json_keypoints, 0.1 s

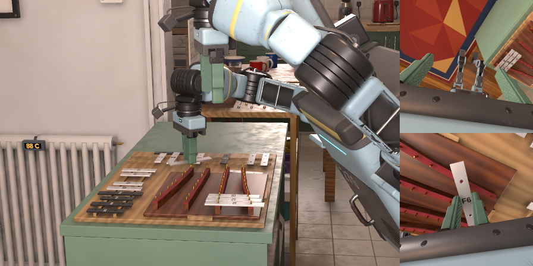R 453 -342 91, 0 -2 -100, 28 -96 2, 19. L 471 146 365, 0 0 -100, 0 -100 0, 110. Base. Camera 679 1368 600, -14 -96 -25, -99 16 -3
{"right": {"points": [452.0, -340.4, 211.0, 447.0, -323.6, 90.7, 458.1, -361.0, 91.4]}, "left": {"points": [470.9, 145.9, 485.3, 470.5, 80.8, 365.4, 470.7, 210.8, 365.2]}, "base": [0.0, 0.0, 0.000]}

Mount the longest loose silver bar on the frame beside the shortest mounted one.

{"right": {"points": [426.0, -285.9, 211.0, 425.0, -276.8, 91.0, 426.9, -296.8, 91.1]}, "left": {"points": [470.8, 146.1, 485.5, 470.5, 80.9, 365.6, 470.7, 210.9, 365.4]}, "base": [-0.1, -0.2, 0.000]}
